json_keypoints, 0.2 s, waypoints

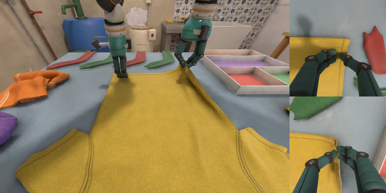R 576 -159 60, 11 0 -99, 18 -98 2, 0, tips 0 -8 143, 12 6 145, -12 6 145. L 579 86 19, 15 0 -99, 99 0 15, 6, tips 0 12 146, 12 -11 146, -12 -11 146. Base. Head 0 41. Camera 192 0 228, 75 0 -66, 0 -100 0
{"right": {"points": [563.0, -158.7, 179.3, 574.0, -148.7, 59.8, 577.6, -168.4, 60.1], "thumb": [0.0, -7.5, 143.3], "index": [11.5, 6.2, 144.8], "middle": [-11.5, 6.0, 145.0]}, "left": {"points": [561.7, 86.1, 137.8, 592.3, 86.3, 21.0, 566.4, 86.3, 17.2], "thumb": [0.0, 12.2, 145.5], "index": [11.5, -11.2, 146.2], "middle": [-11.5, -11.0, 146.3]}, "base": [0.0, 0.0, 0.000], "head": [-0.001, 0.719]}

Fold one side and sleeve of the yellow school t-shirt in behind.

{"right": {"points": [565.0, -172.7, 171.2, 577.8, -162.4, 51.9, 579.9, -182.7, 52.1], "thumb": [0.0, -3.7, 141.5], "index": [11.5, 3.7, 143.8], "middle": [-11.5, 2.8, 143.8]}, "left": {"points": [561.5, 86.0, 136.1, 592.9, 86.2, 19.5, 565.5, 86.3, 15.4], "thumb": [0.0, 12.5, 145.6], "index": [11.5, -12.2, 147.6], "middle": [-11.5, -12.3, 146.7]}, "head": [-0.001, 0.721]}
